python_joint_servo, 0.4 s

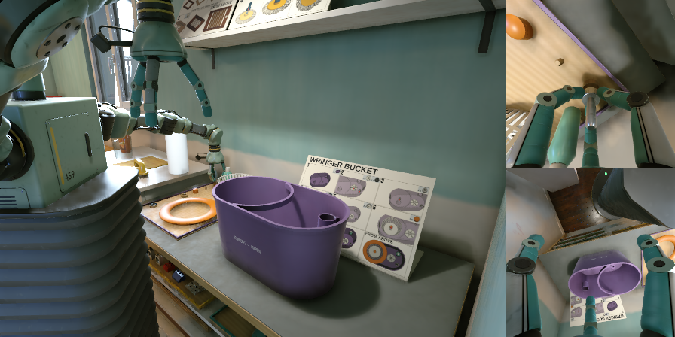R joints 124 31 -77 105 -106 141 120, 361 -127 1280, 0 0 -100, 0 100 0, 142, tips 0 -82 147, 71 41 147, -71 41 147. L joints 69 75 -95 39 -97 83 56, 343 754 847, 0 0 -100, -49 87 0, 22, tips 0 20 145, 16 -9 145, -16 -9 146. Torso joints 395. Base. Camera 511 -655 1332, 2 96 -29, 100 -2 -1
right.servo_j([2.163, 0.550, -1.338, 1.839, -1.852, 2.455, 2.092])
right.gripper.move(0.142)
right.move_thumb(0.000, -0.082, 0.147)
right.move_index(0.071, 0.041, 0.147)
right.move_middle(-0.071, 0.041, 0.147)
left.servo_j([1.201, 1.314, -1.657, 0.678, -1.686, 1.446, 0.983])
left.gripper.move(0.022)
left.move_thumb(0.000, 0.020, 0.145)
left.move_index(0.016, -0.009, 0.145)
left.move_middle(-0.016, -0.009, 0.146)
torso.move(0.395)
base.move(0.000, 0.000, 0.000)

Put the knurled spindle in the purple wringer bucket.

right.servo_j([2.163, 0.551, -1.338, 1.840, -1.852, 2.455, 2.092])
left.servo_j([1.465, 1.441, -1.657, 0.974, -1.981, 1.682, 1.064])
left.gripper.move(0.007)
left.move_thumb(0.000, 0.010, 0.141)
left.move_index(0.004, -0.002, 0.139)
left.move_middle(-0.004, -0.002, 0.139)
